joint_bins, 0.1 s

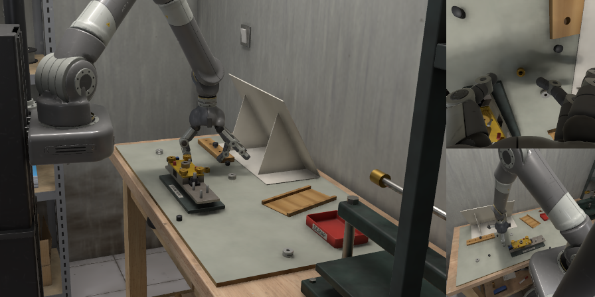R joints -43 40 -13 112 8 34 17, 484 273 62, 1 0 -100, 99 -11 1, 79, tips 0 -61 176, 30 124 157, 0 42 172, -30 125 157. Torso joints 883. Base. Camera 54 -1498 707, 25 91 -32, 97 -25 3

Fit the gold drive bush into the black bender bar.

128 128 128 128 128 128 128 100 128 130 128 128 128 128 128 125 127 128 128 128 128 128 128 128
